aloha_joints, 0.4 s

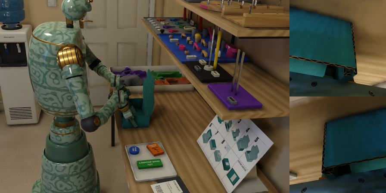R joints 20 27 -54 113 32 -99 89, 408 -127 764, 48 -1 -88, 2 100 0, 10. L joints 35 30 -71 110 38 -97 100, 420 107 764, 49 -1 -87, 3 100 1, 10. Torso joints 332. Base. Camera 117 -1636 1689, 20 88 -43, 98 -20 4
[0.618, 0.527, -1.247, 1.920, 0.661, -1.686, 1.752, 0.09, 0.343, 0.471, -0.935, 1.973, 0.557, -1.727, 1.554, 0.09, 0.332, 0.000, 0.000, 0.000]

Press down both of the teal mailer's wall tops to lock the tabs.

[0.614, 0.527, -1.260, 1.895, 0.623, -1.641, 1.745, 0.08, 0.344, 0.480, -0.954, 1.950, 0.519, -1.673, 1.544, 0.09, 0.331, 0.000, 0.000, 0.000]
